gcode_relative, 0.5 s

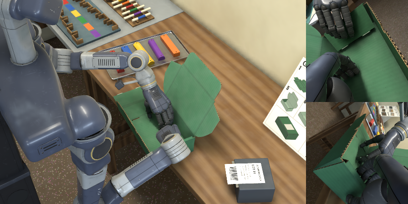R 396 -118 43, 41 7 -91, 6 99 11, 30, tips 17 25 124, 22 70 126, 4 68 125, -12 67 121, -28 67 109. L 428 36 17, 1 0 -100, -4 100 0, 59, tips 15 -9 124, 20 -81 125, 4 -83 125, -12 -85 122, -27 -87 109. Base. Camera -173 -942 1259, 37 61 -70, 84 -54 -3

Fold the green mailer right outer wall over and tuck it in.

T1 G91 G1 X14.2 Y-2.2 Z2.5 A-1.8 B-18.5 C0.7 S14.6
T1 M100 (thumb) -2.0 5.9 -1.8
T1 M100 (middle) 0.0 -1.5 -0.1
T2 G91 G1 X0.0 Y0.0 Z0.0 A0.0 B0.0 C0.0 S58.3
